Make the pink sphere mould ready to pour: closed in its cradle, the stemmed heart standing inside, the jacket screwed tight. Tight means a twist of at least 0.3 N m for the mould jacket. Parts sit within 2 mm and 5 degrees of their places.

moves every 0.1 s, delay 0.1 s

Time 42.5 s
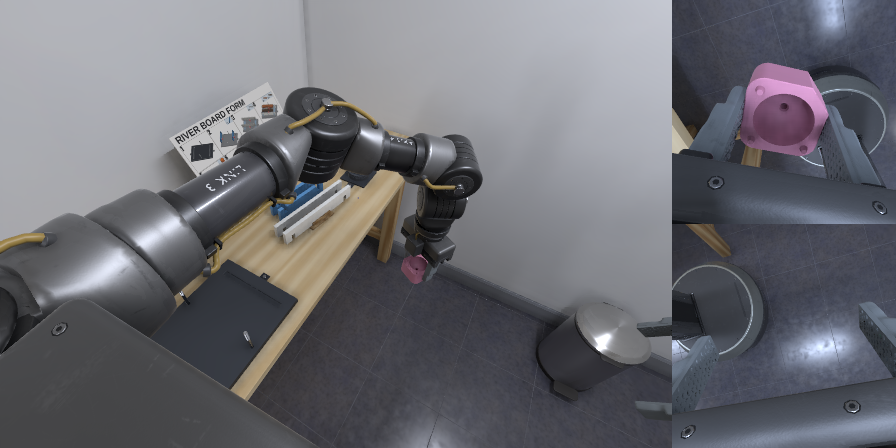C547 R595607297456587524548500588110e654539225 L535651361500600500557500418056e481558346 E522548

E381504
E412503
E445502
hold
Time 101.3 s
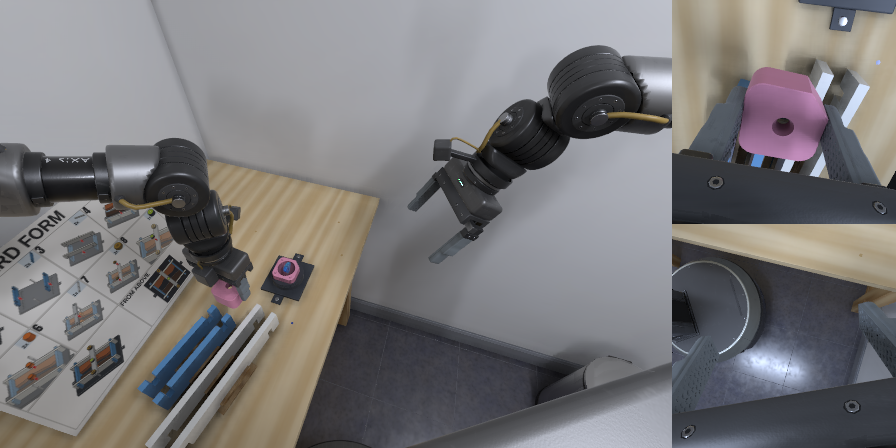C548 R537607341450587493486500599110e627538319 L448641333500600499591499458056e397548307 E486549

L535500535501495500500e545500514
L533500534500494500500
L531505531500495500500
L528509527501496500500
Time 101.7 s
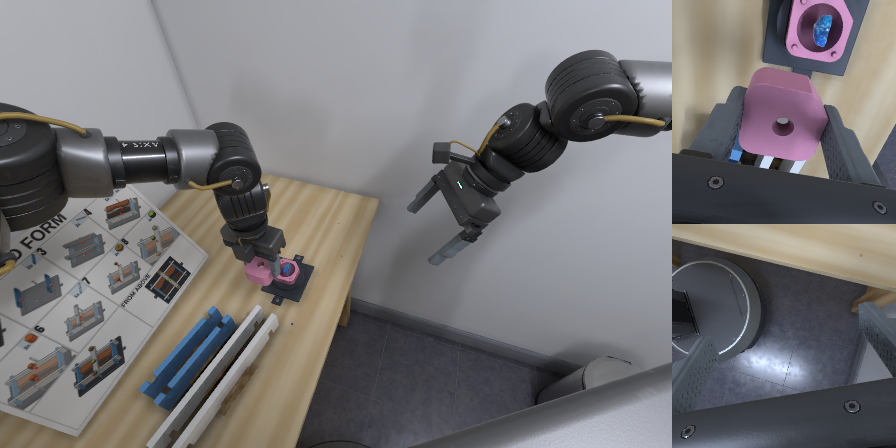C548 R537608341450587493486500599110e627538320 L461643347500600499594500465056e415547313 E486549

L524515522501497500500
L518521515
L512522510
L505516505
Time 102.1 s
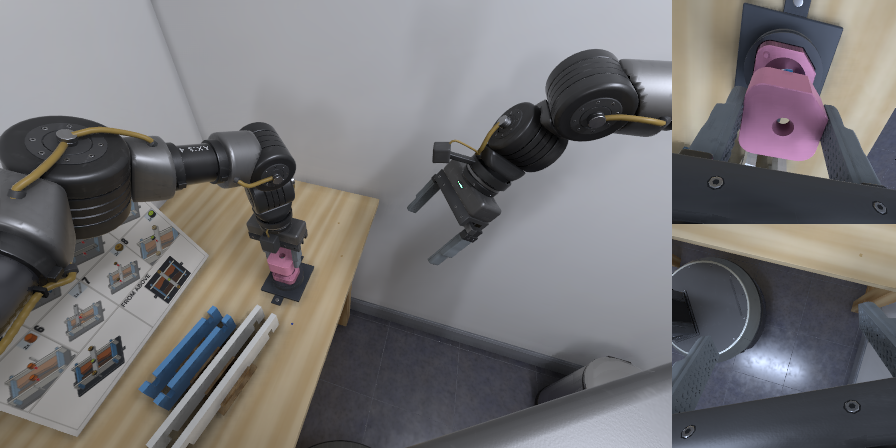C548 R537608341450587493486500599110e627538320 L470648355500600499595500468056e430553315 E486549

L501507502
hold
hold
hold
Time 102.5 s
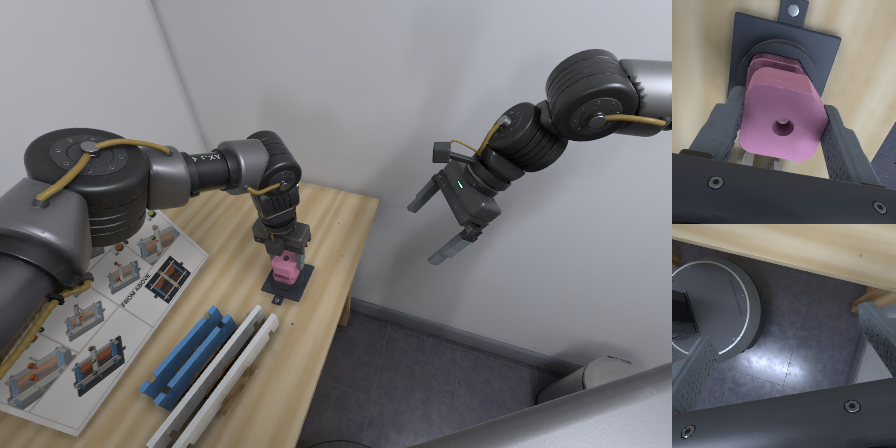C548 R537608341450587493486500599110e627538320 L471651355500600500595500468056e433556315 E486549

L499501500500499500500
L497503500
L496505501
L496505501
L498504501
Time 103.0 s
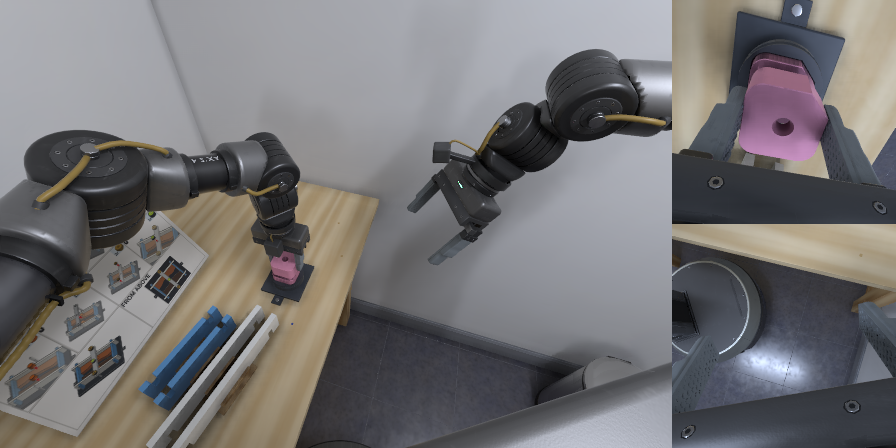C548 R537608341450587493486500599110e627538320 L470653356500600500595500469056e433557315 E486549

L499503500
L499501500500499500500
hold
hold
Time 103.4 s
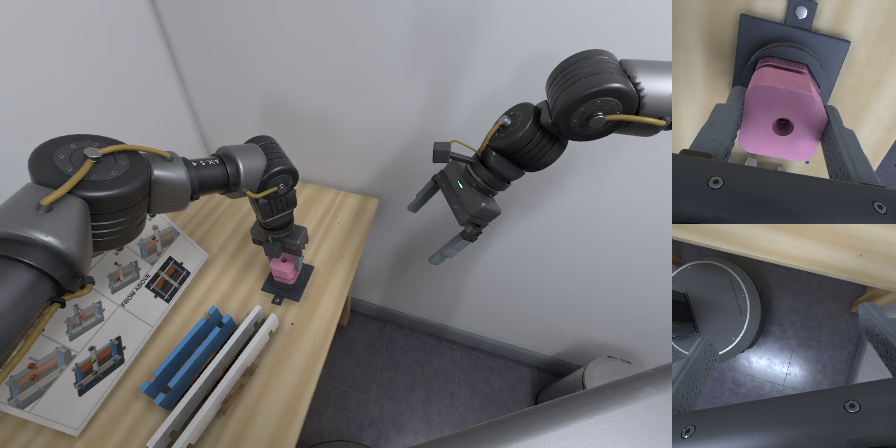C548 R537608341450587493486500599110e627538320 L469654356500600500595500469056e433558315 E486549

hold
hold
L501500500500501500500
L501500501
L500501501
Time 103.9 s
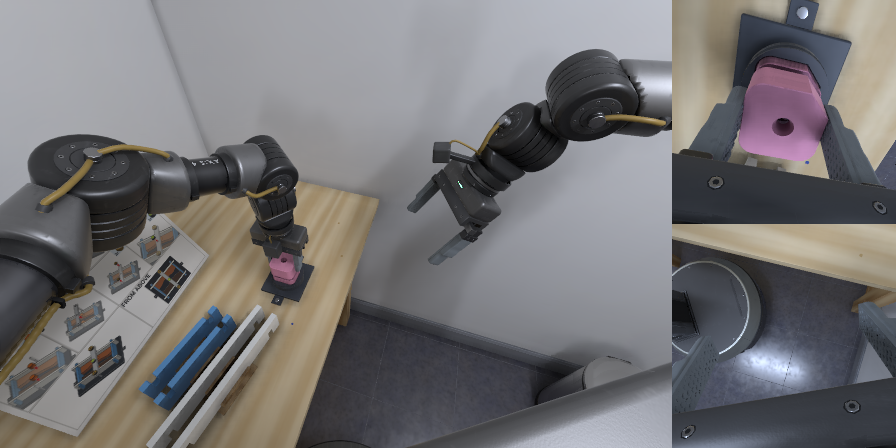C548 R537608341450587493486500599110e627538320 L469654356500600500595500469056e433558315 E486549

L499501501
hold
L499501501
hold
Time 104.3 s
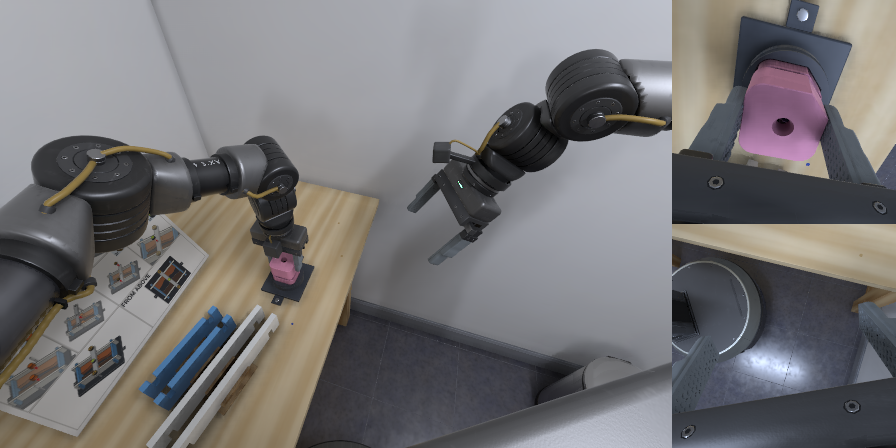C548 R537608341450587493486500599110e627538320 L469654356500600500595500469056e433558315 E486549

L500501500
hold
L500501500
L500502500
L500502499
L500503499
hold
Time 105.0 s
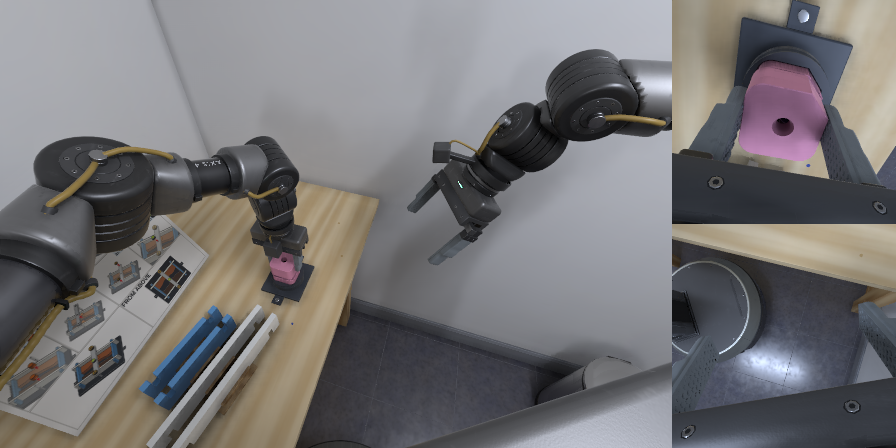C548 R537608341450587493486500599110e627538320 L469655357500600500595500469056e433559315 E486549

L500504499
hold
hold
L500505499
hold
hold
L500500500
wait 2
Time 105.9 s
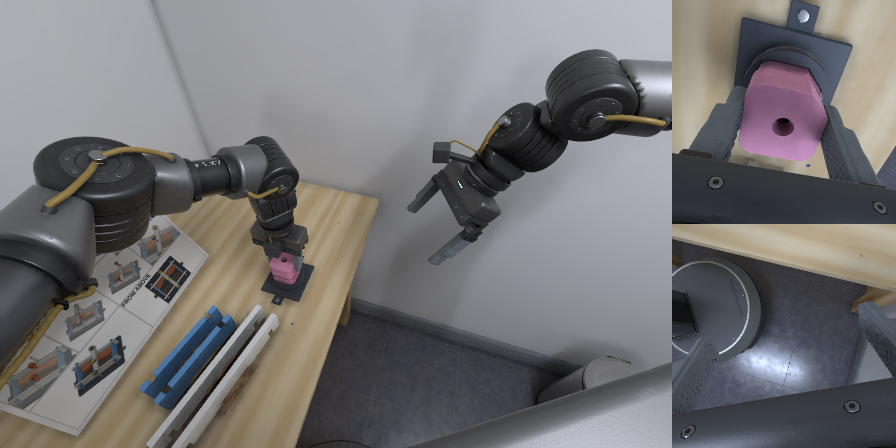C548 R537608341450587493486500599110e627538320 L469655357500600500595500469056e433559315 E486549

hold
hold
hold
L501500499
L501500498
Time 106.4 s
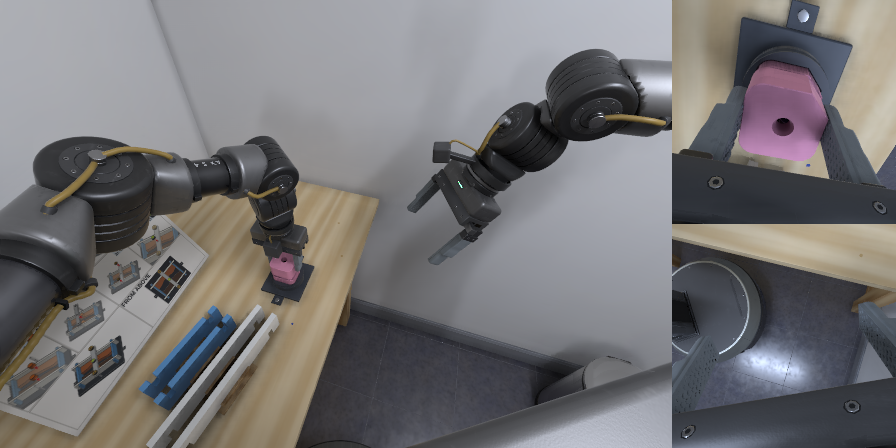C548 R537608341450587493486500599110e627538320 L469655357500600500595500469056e433559315 E486549

hold
hold
L500500499
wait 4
L500500500
hold
L500501500
L500501500
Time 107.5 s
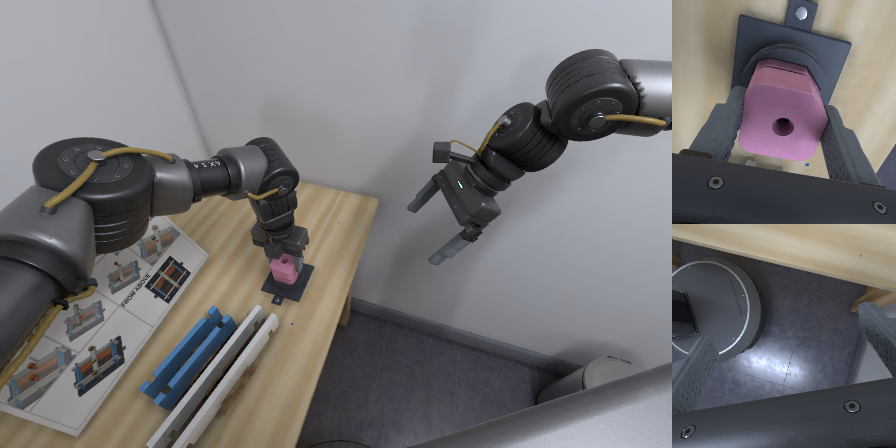C548 R537608341450587493486500599110e627538320 L470655356500600500595500469056e433559315 E486549

L500501500
L500501500
hold
hold
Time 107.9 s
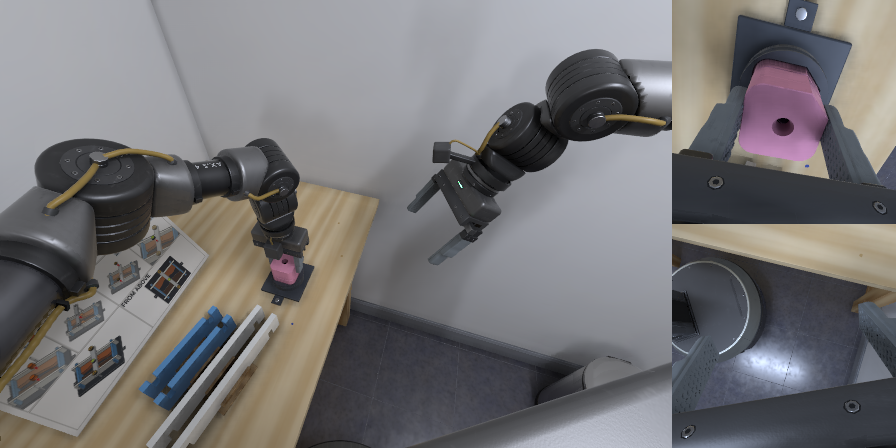C548 R537608341450587493486500599110e627538320 L470656356500600500595500469056e433559315 E486549

L500501499
hold
hold
L501502499
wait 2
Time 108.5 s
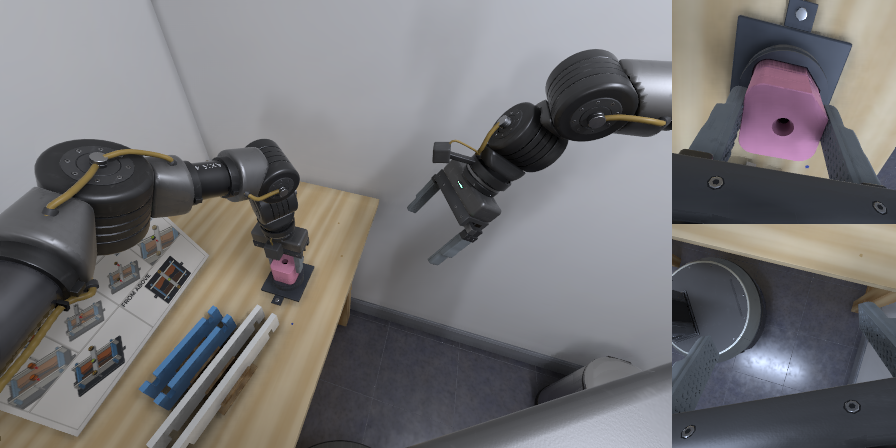C548 R537608341450587493486500599110e627538320 L470656356500600500595500469056e433559315 E486549

L501503500
hold
L500504500
hold
hold
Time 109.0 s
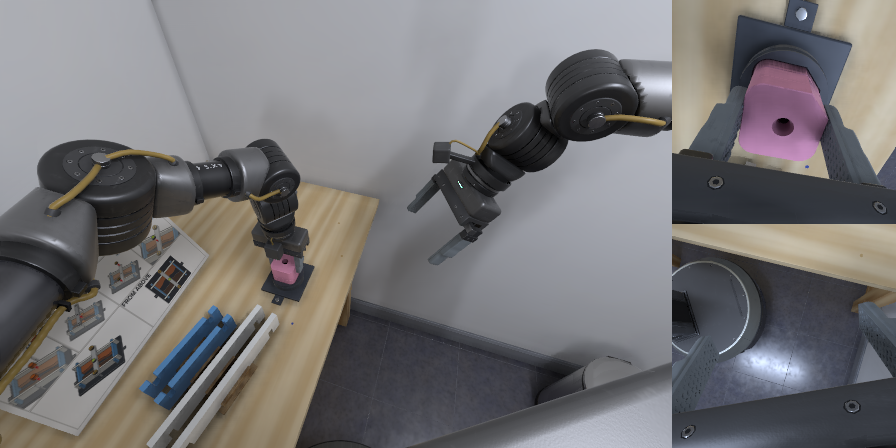C548 R537608341450587493486500599110e627538320 L470656356500600500595500469056e434560315 E486549

L500505500
hold
L500506500
hold
L500507500
hold
L500500501
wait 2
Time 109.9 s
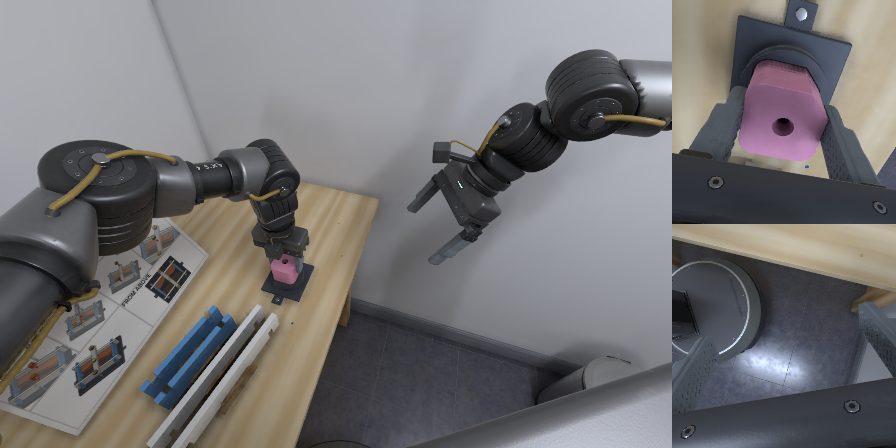C548 R537608341450587493486500599110e627538320 L470656356500600500595500469056e434560315 E486549

hold
hold
hold
L500501499500500500514
L500501499500500500512
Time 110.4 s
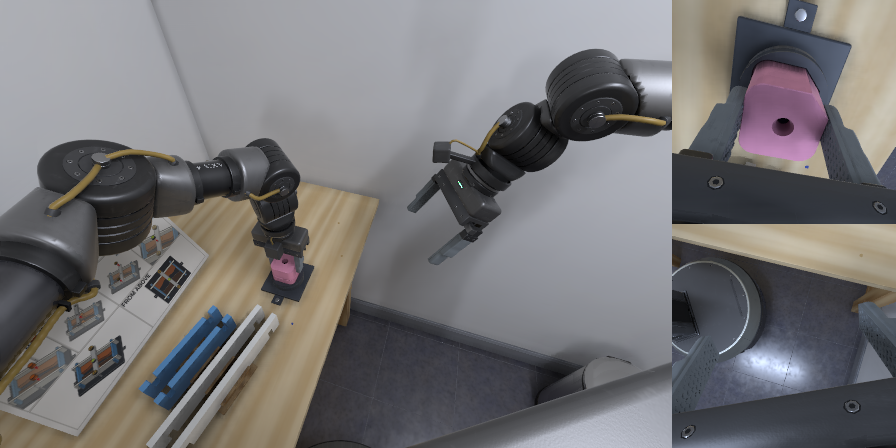C548 R537608341450587493486500599110e627538320 L470656356500600500595500469056e434560315 E486549

hold
hold
L500499500500500500503
L500497500
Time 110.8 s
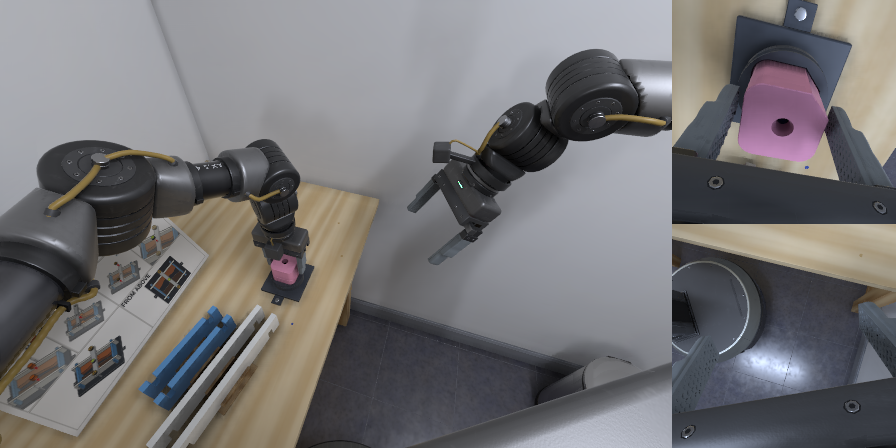C548 R537608341450587493486500599110e627538320 L470656356500600500595500469068e434560315 E486549

L500494500
L500490499
L500487499
L501485499
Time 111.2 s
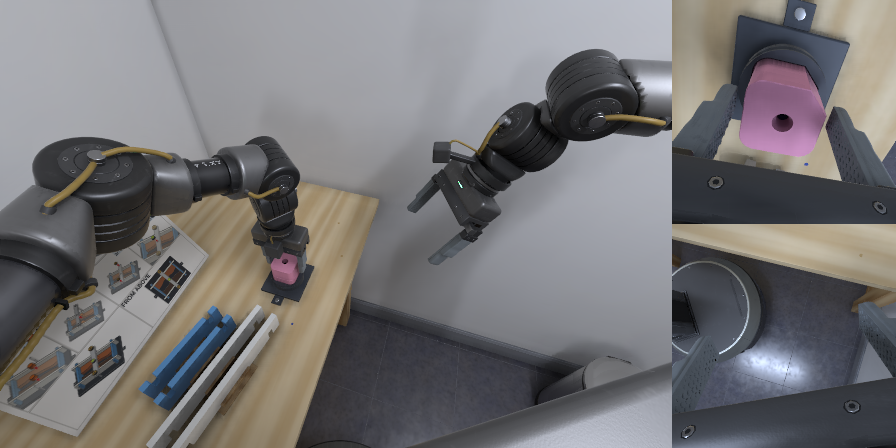C548 R537608341450587493486500599110e627538320 L470654356500600500595500469071e433558315 E486549

L501485500
L501486501
L500488500
hold
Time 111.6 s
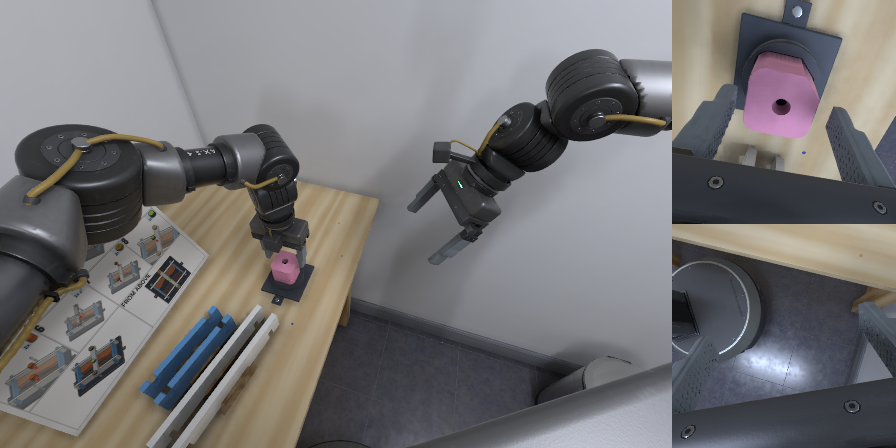C548 R537608341450587493486500599110e627538320 L470648356500600500595500469071e432555315 E486549

hold
L500499500
hold
hold
L495493495
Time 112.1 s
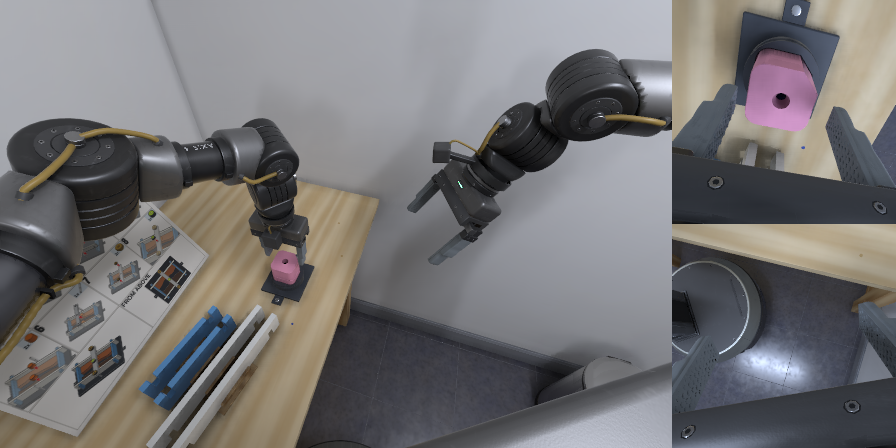C548 R537608341450587493486500599110e627538320 L470646356500600500595500469071e432554315 E486549

L490487489
L481484481
L475487474500501499500
Re500500500 L469491470e453489492
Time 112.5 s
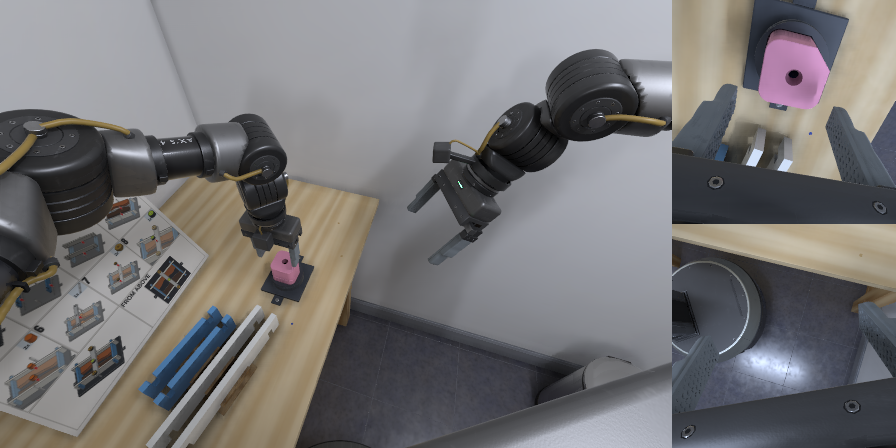C548 R537608341450586493486500599110e627538320 L466642351500600500595500469071e425551315 E486549

L467494467e454484490
L466497465499500500500e458484488
L465498464e457487486
L466499465
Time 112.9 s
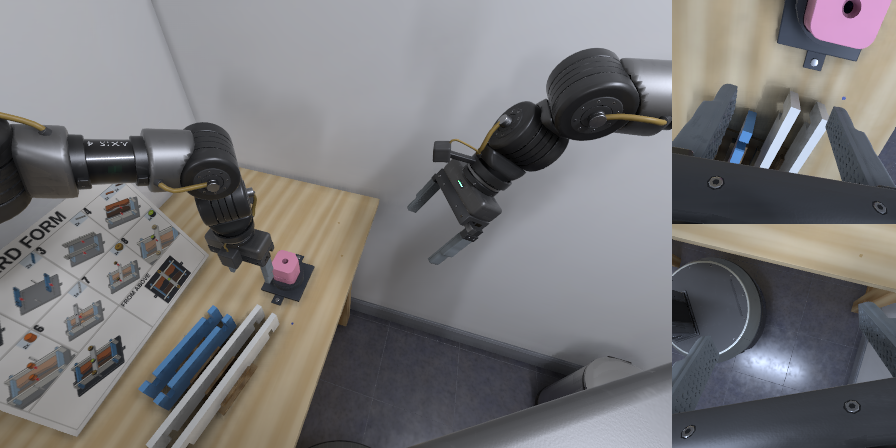C548 R537607341450587493486500599110e627537320 L453639339500600501595500468071e408544311 E486549

L466500467
L465502467
L464502468
L464501469
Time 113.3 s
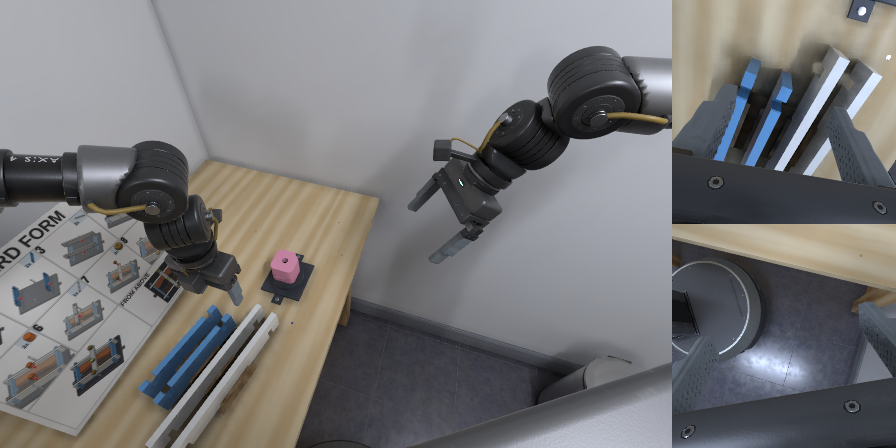C548 R537607341450587493486500599110e627538319 L440639326500600500595500468071e392543305 E486549

L464500469e464496477
L464500469
L463500469
L462500469
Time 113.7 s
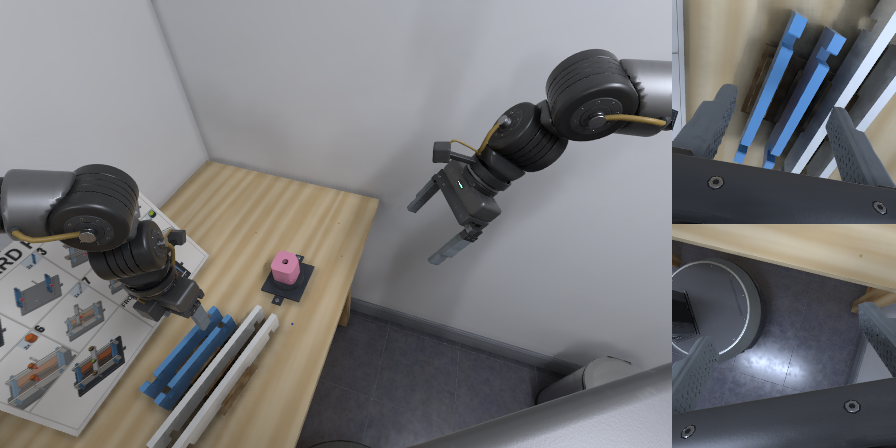C548 R537608341450586493486500599110e627538320 L427640315500600500595500468071e378543296 E486549

L462498470
L464498469
L466499467
L467500466e469499461
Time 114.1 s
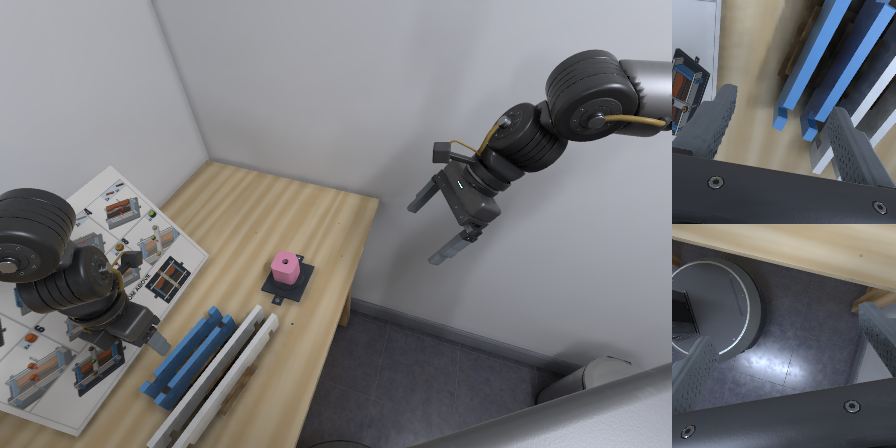C548 R537608341450586493486500599110e627538320 L413640303500600500595500468071e364544283 E486549

L466500466e473498460
L466500466
L467499467
L468498466
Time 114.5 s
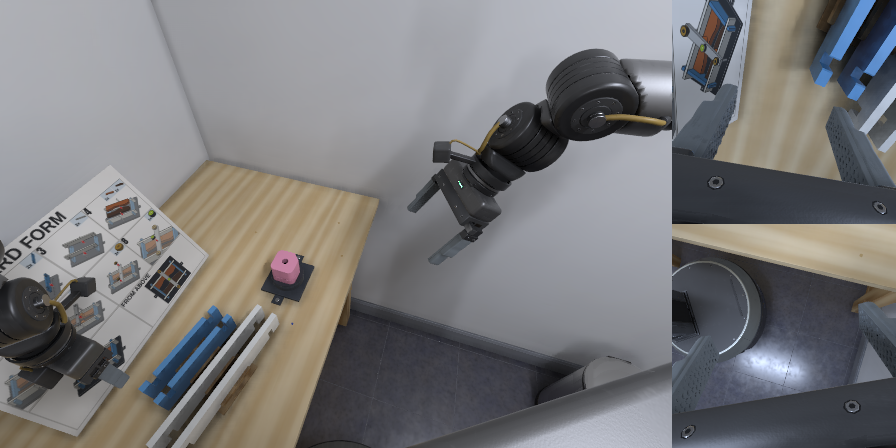C548 R537608341450587493486500599110e627538320 L400639290500600500595500468071e353543267 E486549

L469499464
L470500463
L471501463
L472501463
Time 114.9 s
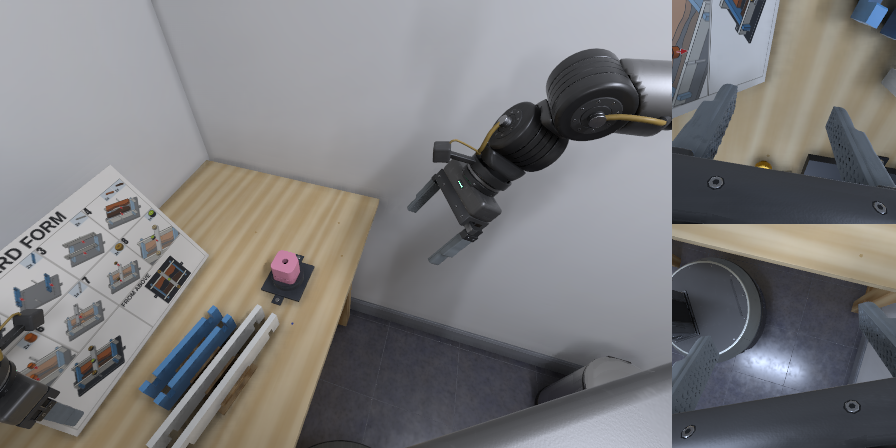C548 R537608341450586493486500599110e627538320 L388639277501600500595500468071e344545247 E486549

L473502463
L473502462
L471501462
L470499463
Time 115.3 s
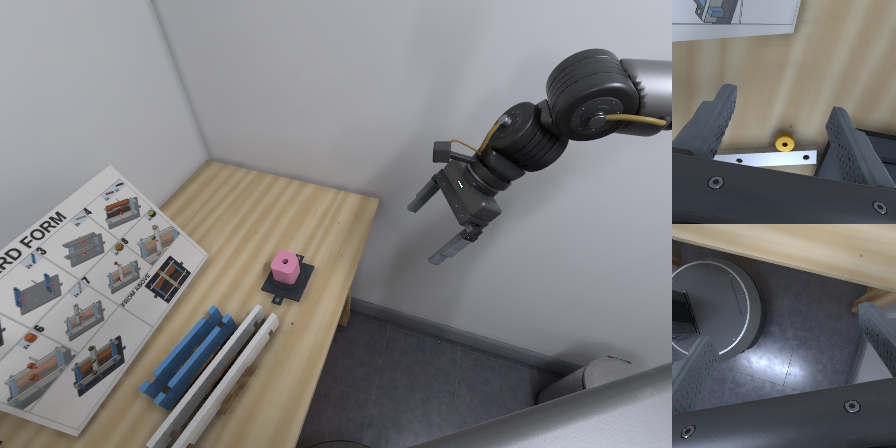C548 R537608341450586493486500599110e627538320 L378640262501600500595499468071e340548224 E486549

L471499464
L471501463
L470502464e513507443
L468502464e516502448
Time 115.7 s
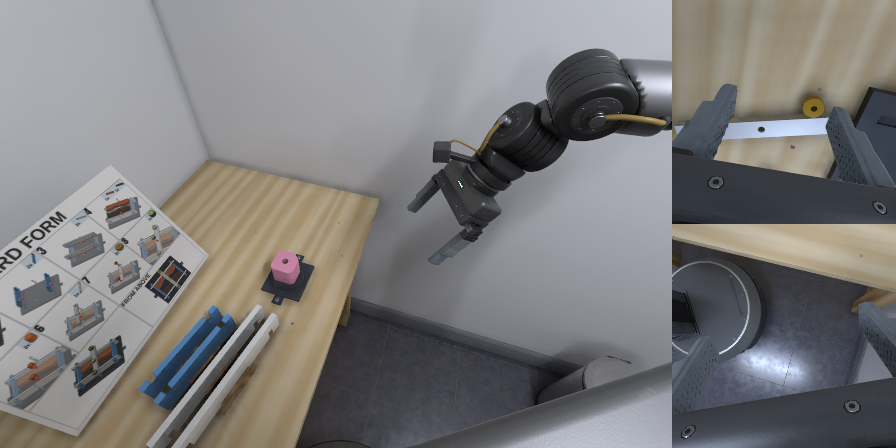C548 R537608341450586493486500599110e627538320 L367640248501600500595499468071e343553199 E486549

L467501464e517496453
L468500465e517491458
Re500499500 L469500464e517485463
L470501463e517481469
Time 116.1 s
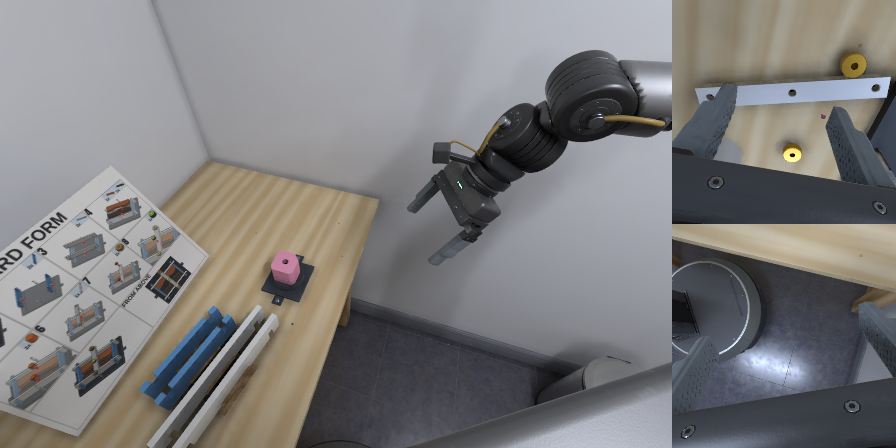C548 R537608341450587493486500599110e627538320 L355641235501600500595499468071e349553180 E486549

L471501464e515477474
L470500465e514479478
L469499465e514485479
L469499465e513490482
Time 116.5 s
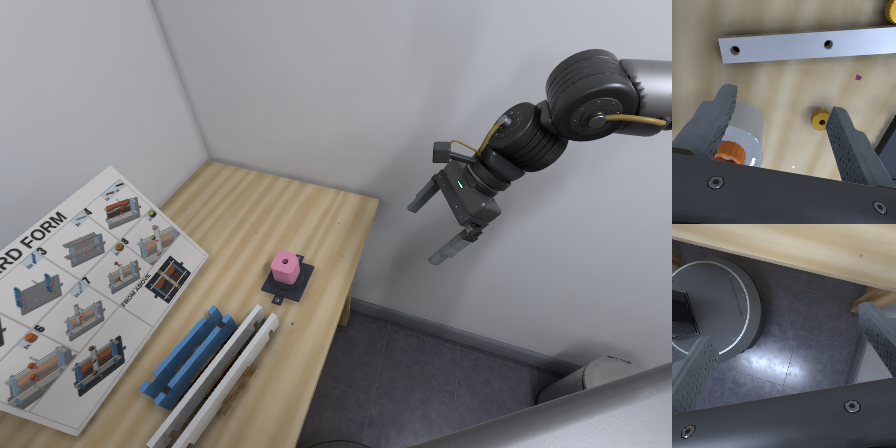C548 R537608341450587493486500599110e627538320 L343641221501600500595499468071e355545170 E486549

L469498465e512493484
L468499465
L467501467
L472502473
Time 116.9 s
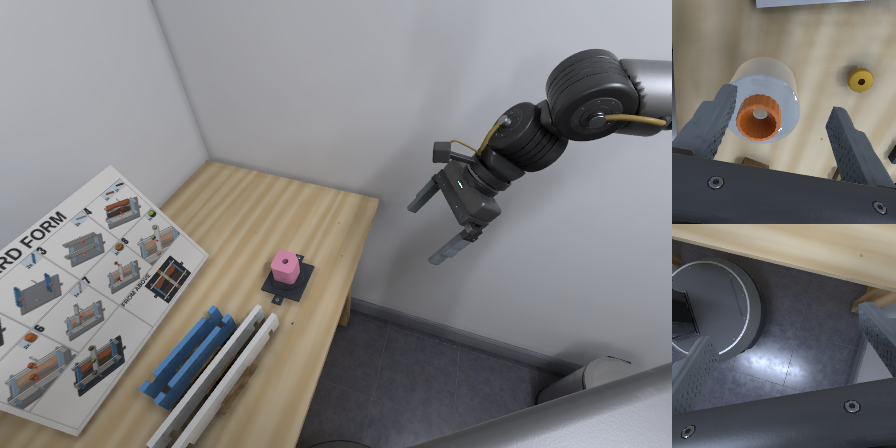C548 R537608341450587493486500599110e627538320 L331640208501600500595499468071e359542164 E486549

L479503480
L489502489
hold
hold
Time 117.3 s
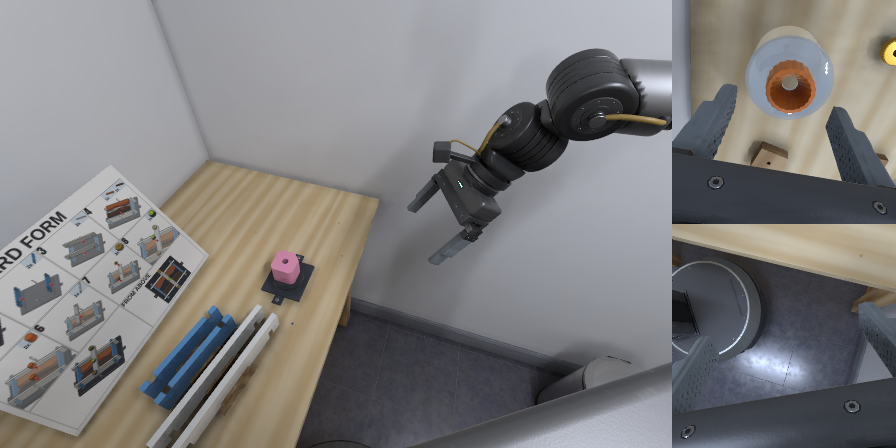C548 R537608341450587493486500599110e627538320 L324641201501600500595499468071e360541163 E486549

L500499500
hold
L500500500500499500500
L502502500500498500500
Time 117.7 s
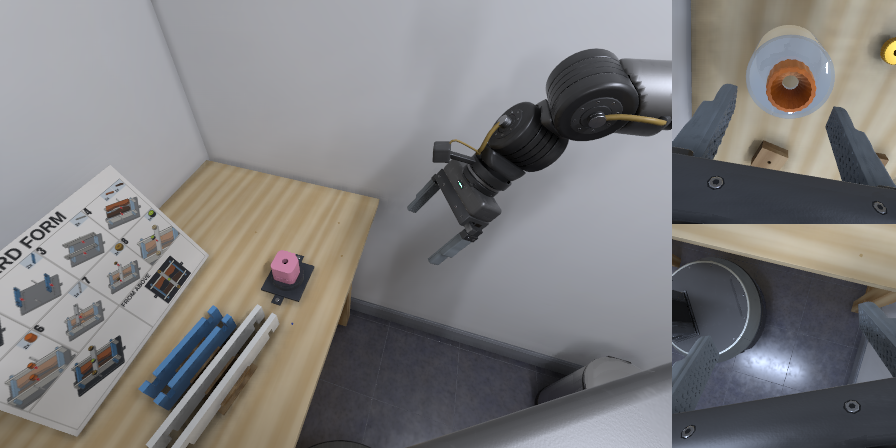C548 R537608341450587493486500599110e627538320 L324641201500600500595500468071e360541163 E486549

L503504501500496500497
L504506501500494501500
L504507502500493501500
L503508502500492500500
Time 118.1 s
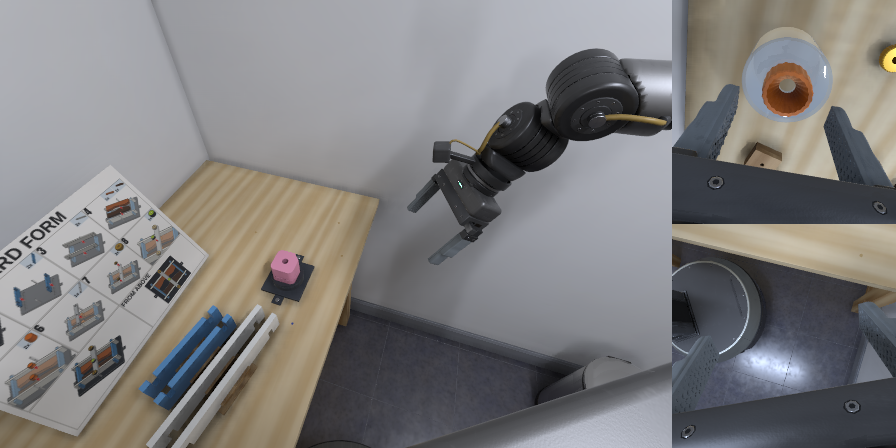C548 R537608341450587493486500599110e627538320 L325643201500600500596500474068e360541163 E486549

L501509502500492500500
L500510501500492500500
L500511500500494500496e499508500
L501511500
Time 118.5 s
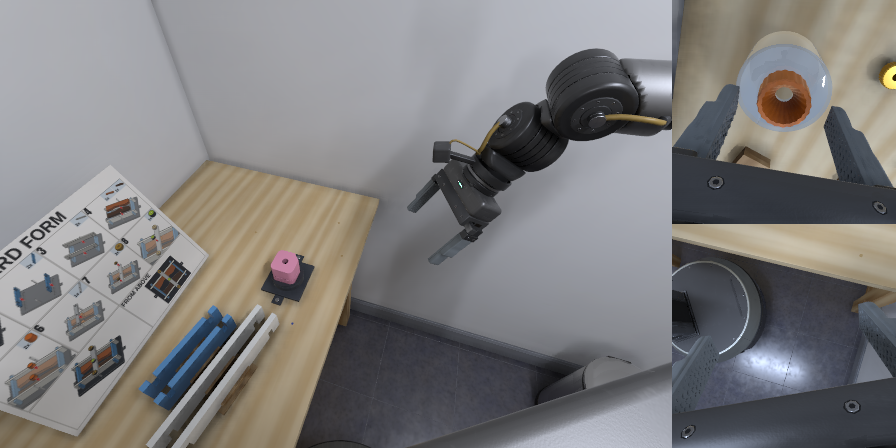C548 R537608341450587493486500599110e627538320 L326646202500600500599500484064e360543163 E486549

L501511500
L501512500
L500512500
L500510500
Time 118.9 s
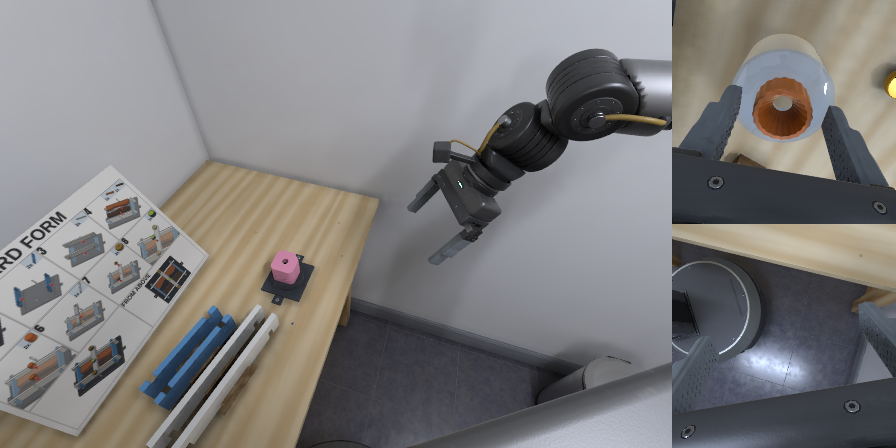C548 R537608341450587493486500599110e627538320 L326651202500600500599500485064e359546164 E486549

L500507500500500500497
hold
hold
hold
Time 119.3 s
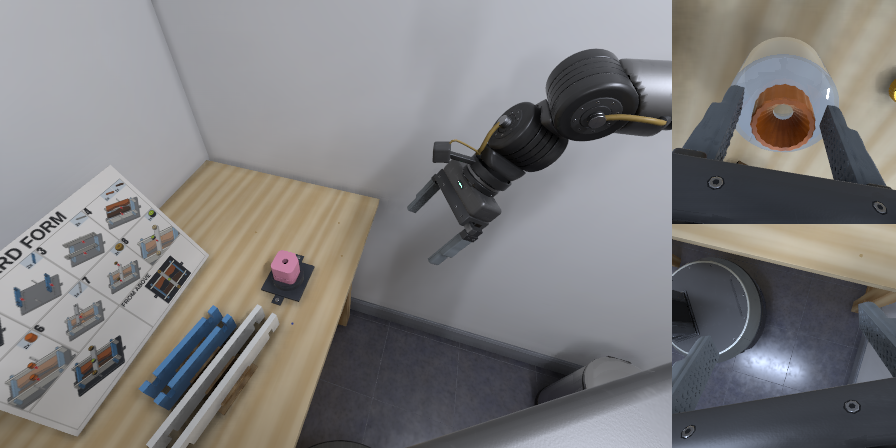C548 R537608341450587493486500599110e627538320 L326653202500600500599500485061e358547165 E486549

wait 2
L500500499500500500496
L500500498500500500460
L500500498500500500460
L500499499500500500460
L500499500500500500490
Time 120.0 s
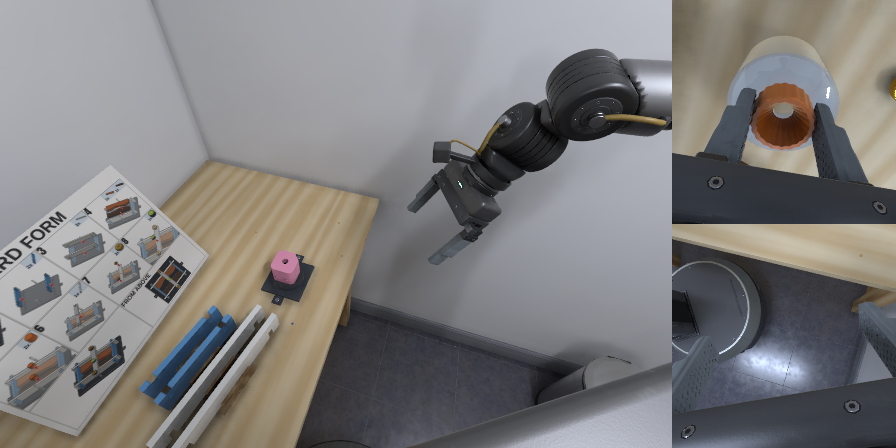C548 R537608341450587493486500599110e627538320 L326653201500600500599500485044e358546165 E486549

L500500500500500500490
L501500500500500500490
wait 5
L500498501
L500496501
L500494501
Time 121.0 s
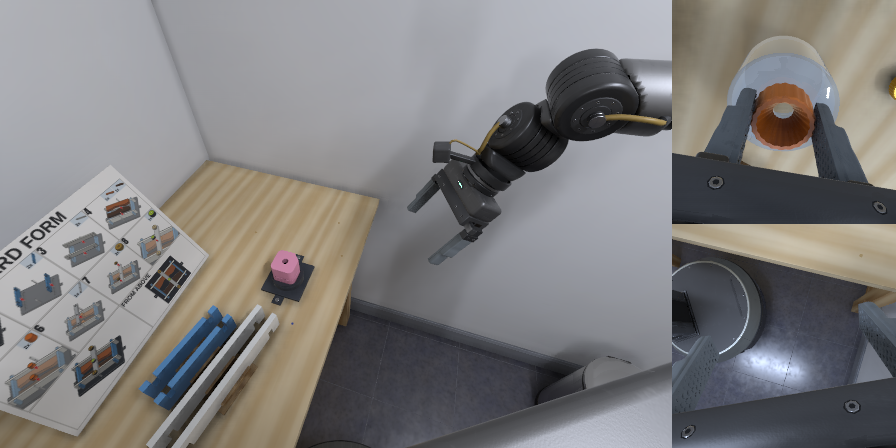C548 R537608341450587493486500599110e627538320 L326653201500600500599500485043e358546165 E486549

L500492500
L500491501
L501491500
L501493500
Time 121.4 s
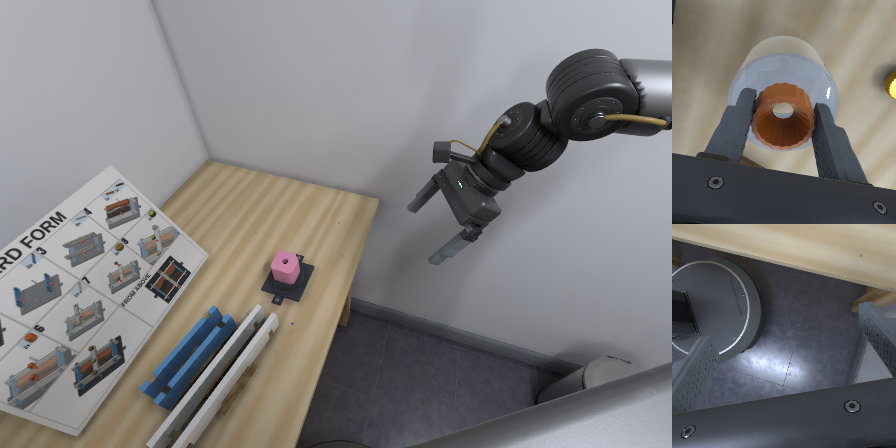C548 R537608341450587493486500599110e627538320 L326650202500600500599500485043e359545164 E486549

L500495499
L499497500
hold
hold
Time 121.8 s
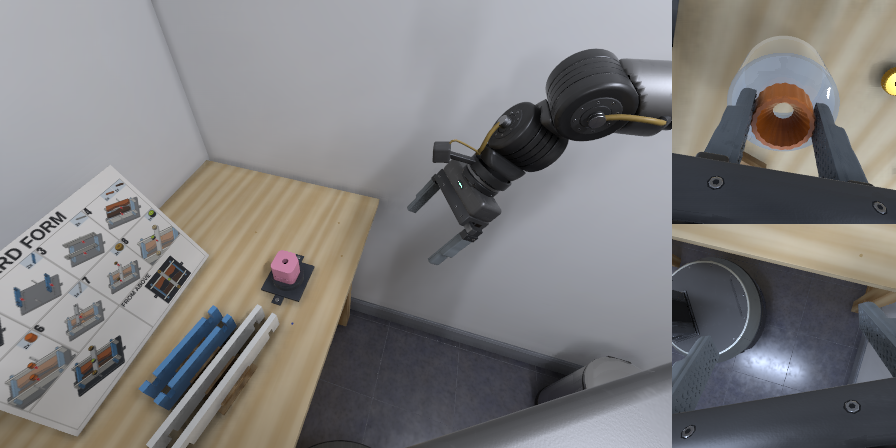C548 R537608341450587493486500599110e627538320 L326648202500600500599500485043e359544164 E486549

hold
R500498500 L501497500
R500492500e500493500 L501491500e501494498
R500483500e500485500 L500483500e501486498
R500474500e500477500 L500475500e501478498
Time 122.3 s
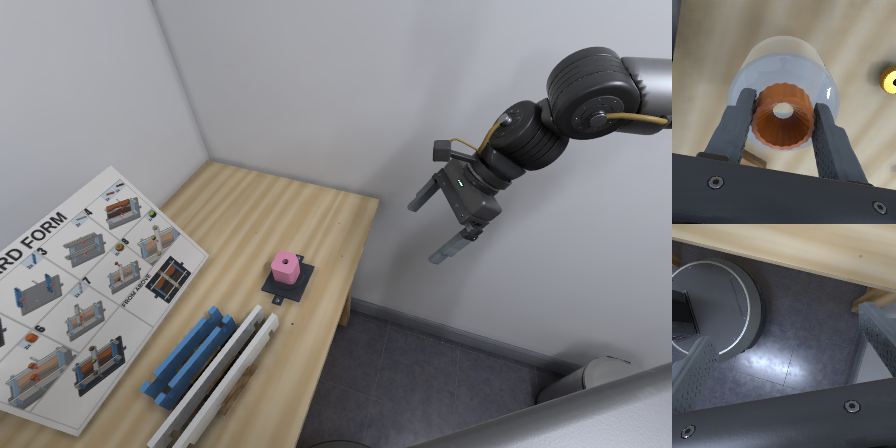C548 R537607341450587493486500599110e627538320 L326647202500600500599500485043e360545163 E486549

R501472499e500474499 L500471500e501474498
R501474500e500475500 L500473500e501475499
R500476500e500476500 L500476500e500476500
R500478500e500478500 L500478500e500477500
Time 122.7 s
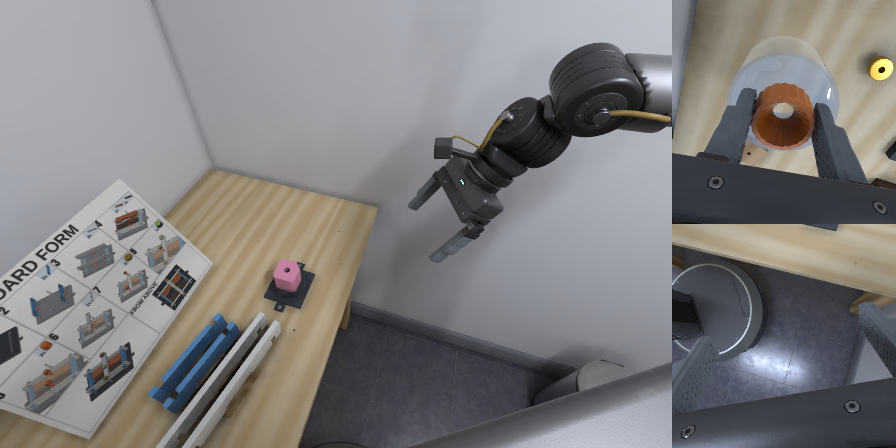C548 R537606341450587493486500599110e627538319 L326647202500600500599500485043e360546163 E486549

R500479500e500479500 L500479500e500478500
R500483500e500480501 L500482500e500480500
R500489500e499485501 L501488500e499485501
Le499492501
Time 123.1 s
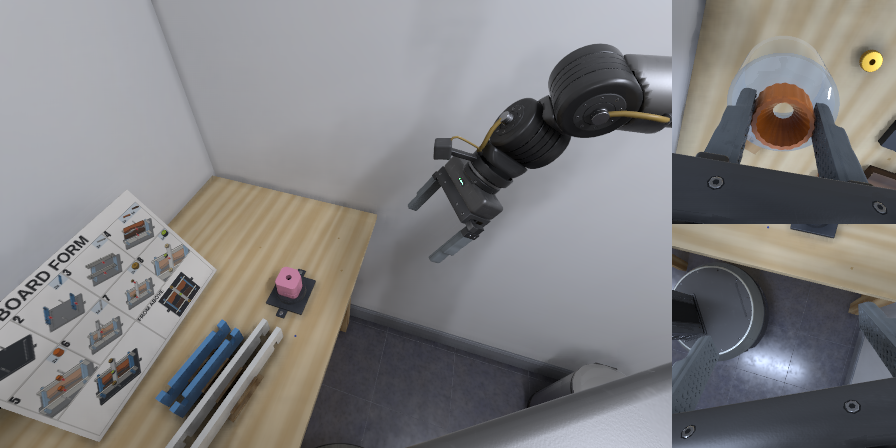C548 R537607341450587493486500599110e627539319 L326647202500600500599500485043e360546163 E486549

hold
hold
hold
hold
L506497504
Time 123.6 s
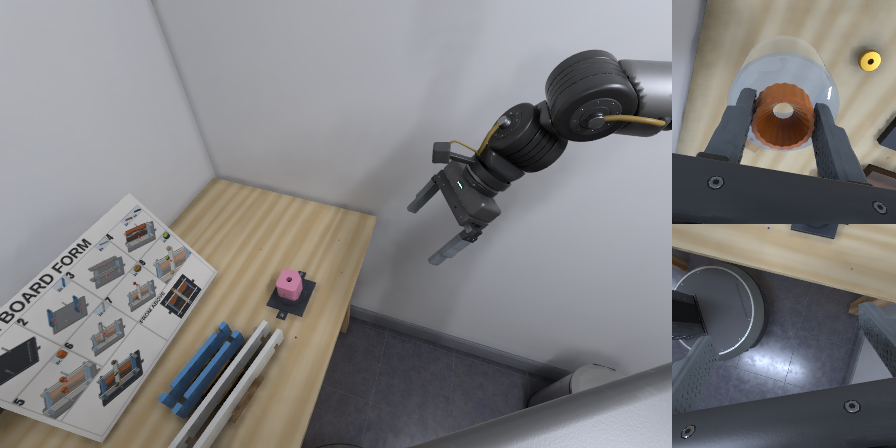C548 R537608341450587493486500599110e627538320 L326648202500600500599500485043e359545163 E486549

L513496509500501500500
L522495518500502500500
L528496524500502500500
L532496530501502500500
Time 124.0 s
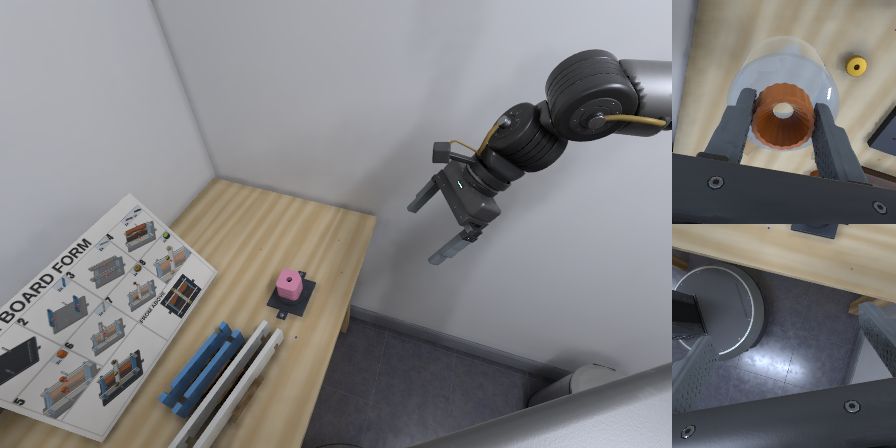C548 R537608341450587493486500599110e627538320 L331647206500600500599500484043e360545163 E486549

L532498531501502500500
L531498531500502499500e491505511
L530499530e489508515
L530499531500501499500
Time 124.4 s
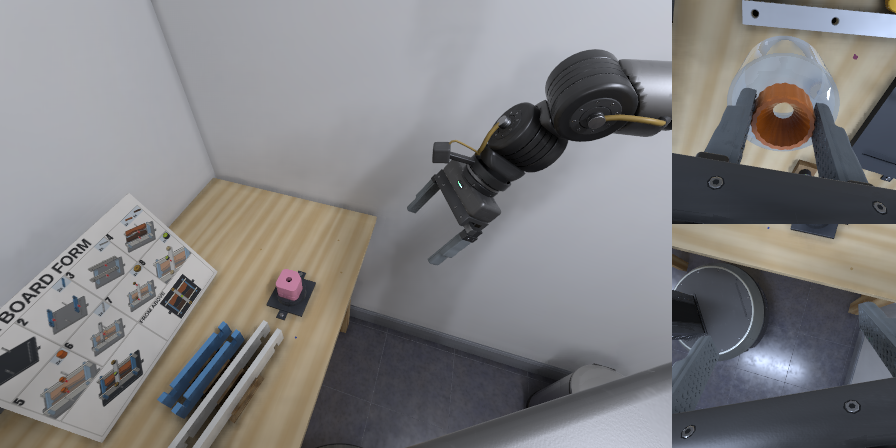C548 R537608341450587493486500599110e627538320 L343646218500600500598500482043e357545166 E486549

L531500531
L532499531500501500500
L532499530500501500500
L531499530
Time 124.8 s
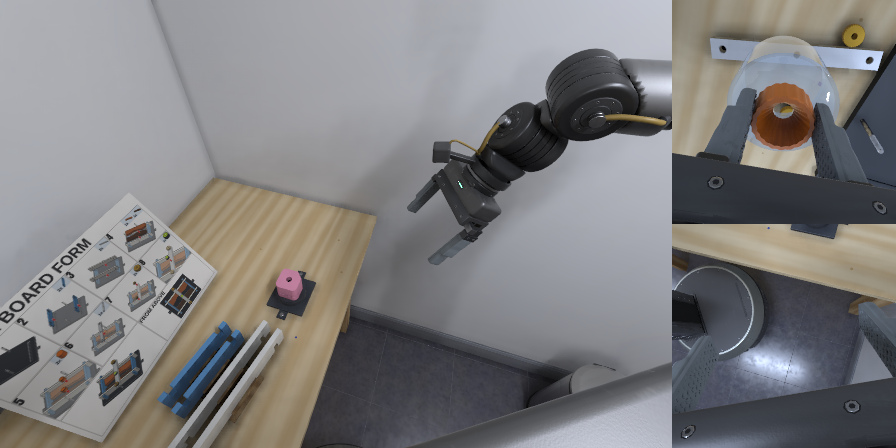C548 R537608341450587493486500599110e627538320 L355646229500600500598500481043e352547175 E486549

L530499530500501500500
L529499530
L529499530500502499500
L528499531
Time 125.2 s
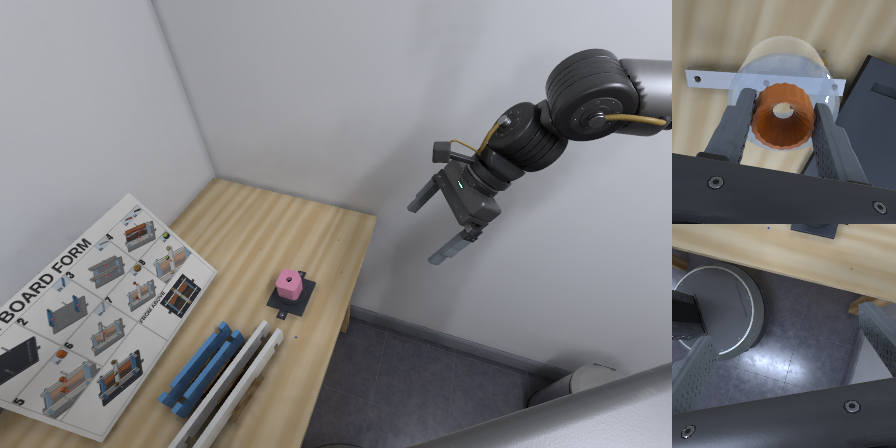C548 R537608341450587493486500599110e627538320 L366646241500600500598500480043e346550189 E486549

L528500531
L527501531
L528501532
L527500533e498508560
